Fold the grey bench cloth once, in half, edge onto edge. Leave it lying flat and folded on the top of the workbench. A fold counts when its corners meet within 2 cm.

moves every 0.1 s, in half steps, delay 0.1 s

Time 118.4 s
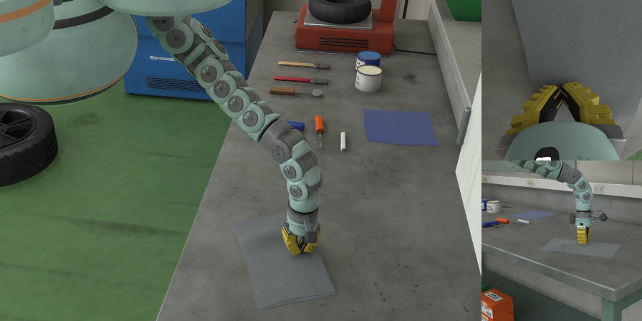C534 R540735506500600501404501472000e511661527

hold
R498500499
hold
hold
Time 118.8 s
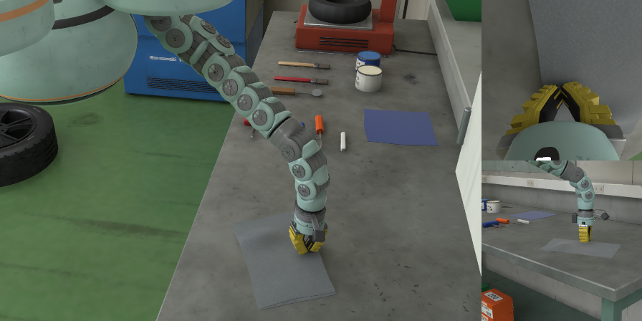C534 R543735506500600500404500471000e517657526

hold
R498478499500498500515
R499452498500498500540
R496436501498500501540
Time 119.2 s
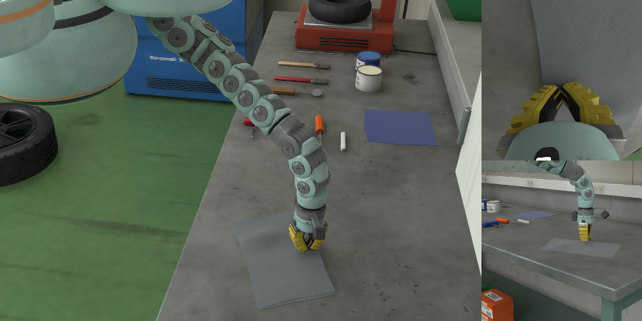C534 R543731506500600500404500471000e517656527

R487432506500502500540
R482434509500500500540
R481450506501500502540e503438510
R483470505501500502540e504450499
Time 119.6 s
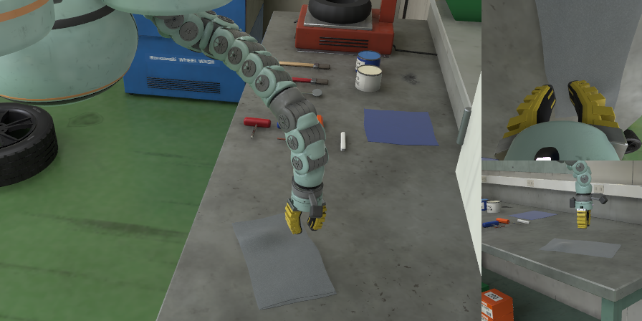C534 R540718506501600499404501471027e519641532

R478484504501504504540e504454484
R474490505502504506540e502450470
R485482506501500502538e500446458
R490480509e492452459
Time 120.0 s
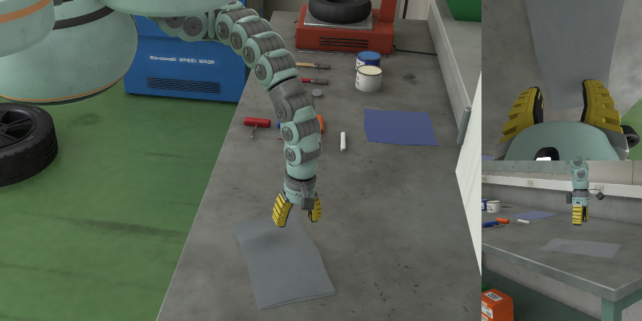C534 R535714507499600500404499473061e520631529

R494480508502496499500e489460462
R493484504e489472470
R496488501e492482481
hold
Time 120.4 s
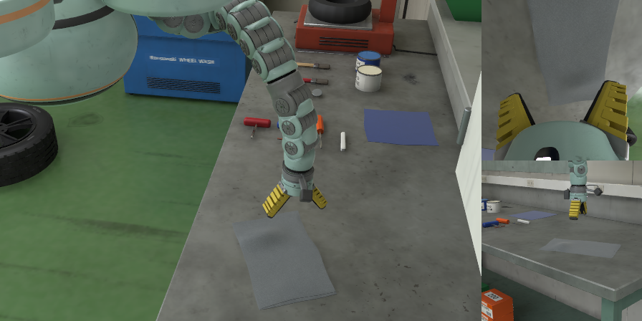C534 R534710509500600500404500471087e518622521

R498498499
hold
hold
hold
R483510499504500505460
